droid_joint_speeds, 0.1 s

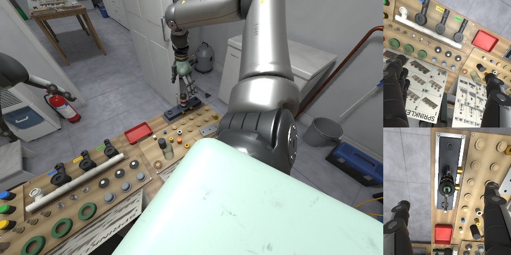R joints -33 119 16 87 -70 25 -66, 478 -573 171, 1 0 -100, -98 17 0, 126, tips 0 -75 145, 23 73 149, 0 74 147, -23 74 146. L joints 133 -14 -121 57 -83 57 -118, 557 -67 363, 0 0 -100, 0 -100 0, 126, tips 0 76 145, 23 -74 147, 0 -74 147, -23 -74 147. Torso joints 730. Camera 96 -67 622, 33 -52 -79, -84 -54 0

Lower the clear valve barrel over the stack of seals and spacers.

[0.19, -0.10, 0.03, 0.41, -0.09, -0.16, 0.36, 0.04, 0.000, 0.036, 0.004, 0.000, -0.040, 0.000, 0.000, -0.033, -0.001, 0.000, -0.031, 0.011, 0.00, 0.01, 0.01, 0.01, 0.00, 0.00, 0.00, 0.00, 0.000, 0.000, 0.000, 0.000, 0.000, 0.000, 0.000, 0.000, 0.000, 0.000, 0.000, 0.000, 0.000]
